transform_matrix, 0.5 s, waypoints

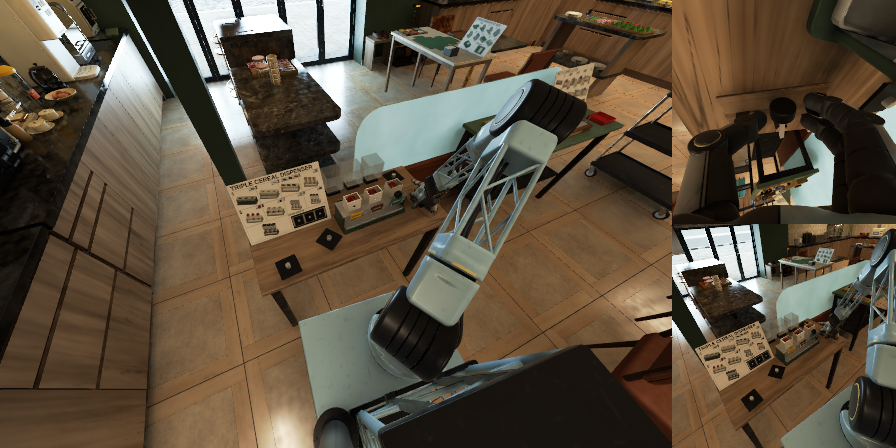R 642 -501 51, 39 -31 -87, 90 32 29, 46, tips 0 -36 176, 30 33 178, 0 33 178, -30 121 160. Base. Camera 11 181 938, 57 -18 -80, -30 -96 0
matrix: -0.189 0.902 0.387 0.642 0.894 0.322 -0.312 -0.501 -0.406 0.287 -0.867 0.051; gripper: 0.046; thumb: 0.000 -0.036 0.176; index: 0.030 0.033 0.178; middle: 0.000 0.033 0.178; ring: -0.030 0.121 0.160
base: 0.000 0.000 0.000

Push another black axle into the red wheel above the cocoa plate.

matrix: -0.185 0.900 0.396 0.643 0.893 0.322 -0.314 -0.500 -0.410 0.295 -0.863 0.035; gripper: 0.043; thumb: 0.000 -0.034 0.176; index: 0.030 0.031 0.178; middle: 0.000 0.031 0.178; ring: -0.030 0.125 0.157
